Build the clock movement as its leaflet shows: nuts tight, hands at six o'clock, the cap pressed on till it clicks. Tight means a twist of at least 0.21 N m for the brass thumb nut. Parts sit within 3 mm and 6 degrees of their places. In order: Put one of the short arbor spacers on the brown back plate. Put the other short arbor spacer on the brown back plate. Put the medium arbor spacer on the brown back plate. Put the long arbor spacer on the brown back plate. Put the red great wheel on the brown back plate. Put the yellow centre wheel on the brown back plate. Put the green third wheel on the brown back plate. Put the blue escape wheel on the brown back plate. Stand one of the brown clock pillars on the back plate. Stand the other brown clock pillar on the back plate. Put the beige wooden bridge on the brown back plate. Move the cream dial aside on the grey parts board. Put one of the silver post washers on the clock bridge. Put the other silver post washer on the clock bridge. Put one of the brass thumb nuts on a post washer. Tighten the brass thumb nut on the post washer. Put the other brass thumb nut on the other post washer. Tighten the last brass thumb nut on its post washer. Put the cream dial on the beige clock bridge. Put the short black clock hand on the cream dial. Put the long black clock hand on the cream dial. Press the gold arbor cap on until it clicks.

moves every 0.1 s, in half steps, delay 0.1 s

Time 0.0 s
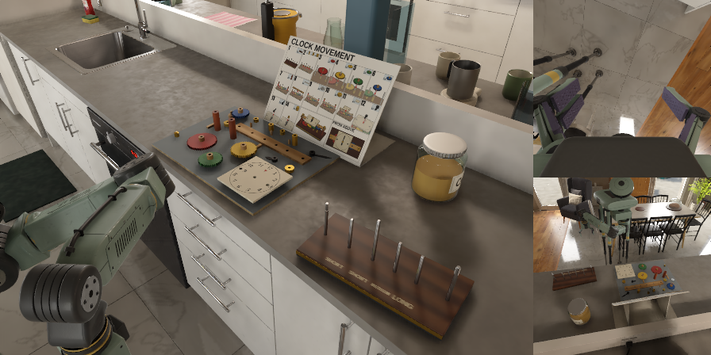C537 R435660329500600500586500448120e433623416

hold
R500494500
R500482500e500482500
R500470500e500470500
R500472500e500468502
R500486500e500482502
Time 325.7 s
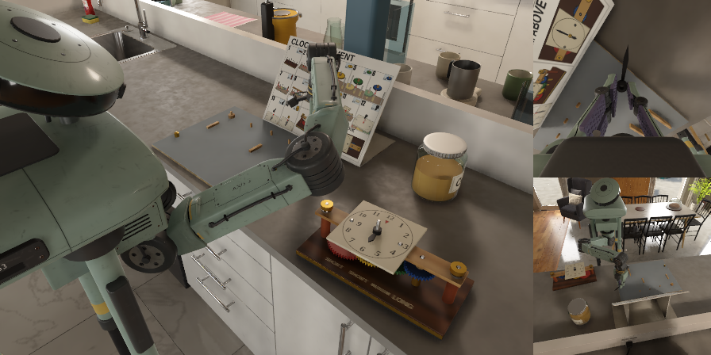C537 R530654495500600501492501400016e518612410

R523468398498466502500e495494414
R525470398498466502500e493498416
R523474400498466500500
R521474396498464500500
R521472394498466502500
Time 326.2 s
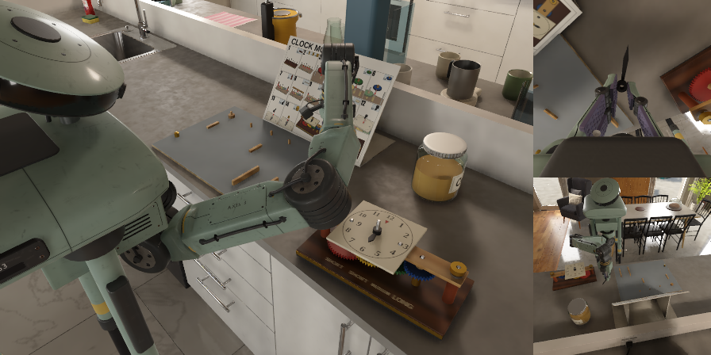C537 R536646469501600501523501403016e517611386

R523470394498466502500e481508424
R523472396498466500500e475502426
R521472398498466500500e463486428
R523474398498466500500e463488434
R525472396500466500500e465496438
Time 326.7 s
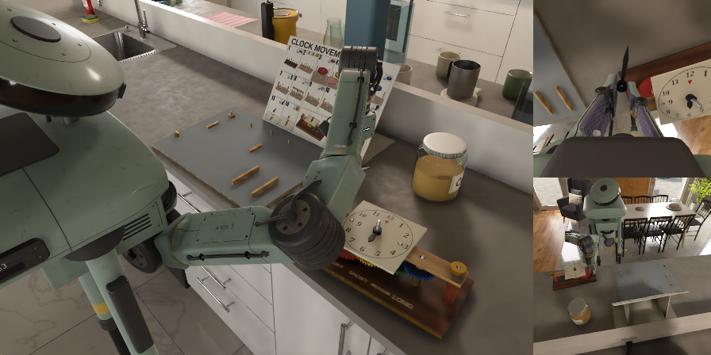C537 R542639441500600500552500415016e511612366

R525476396500466502500e459490442
R525478396498466502500e458490446
R525484398498468500500e462496450
R525494402498470498500e460496452
R517510422500476500500e466504460
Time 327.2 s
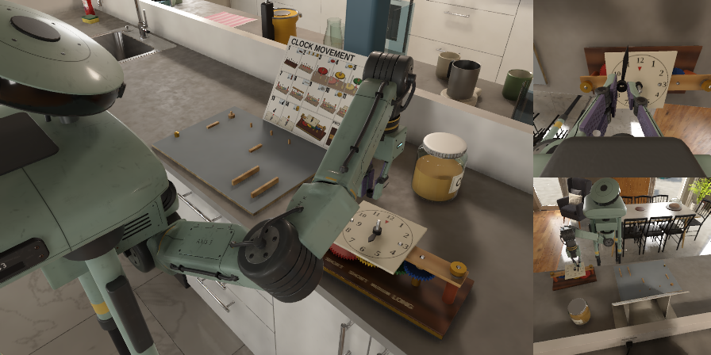C537 R549633413500600501576501435016e500611350

R508520448500482500500e480514470
R504522476498488500500e488510482
R500518494e490496492
R498510500
R498504500
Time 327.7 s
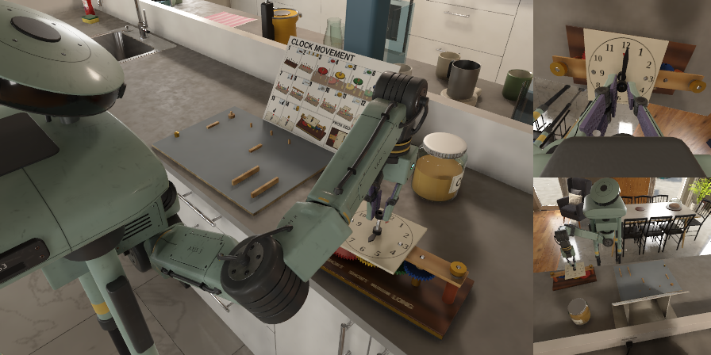C537 R550637404500600500583500444016e494612343

hold
hold
hold
R500504500
R500510500
R500512500
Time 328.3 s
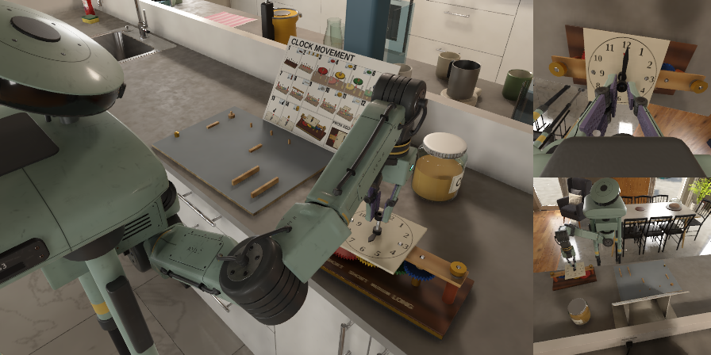C537 R550638404500600500583500444016e494612342

R500512500
R498510500
R498510498
R498508498500498500500
hold
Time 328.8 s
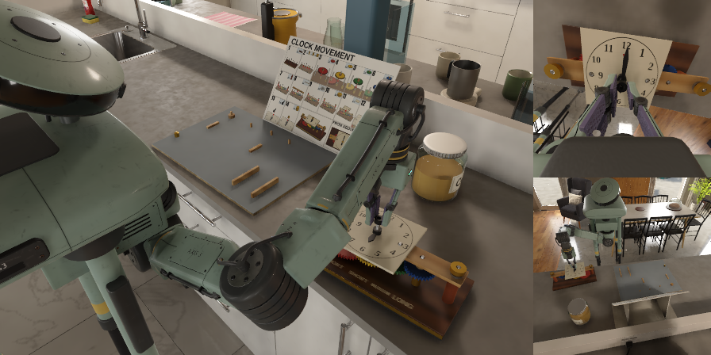C537 R550641404500600500583500444016e494614341

hold
R498512500500500502500
R498522500
R496522500
R496516500
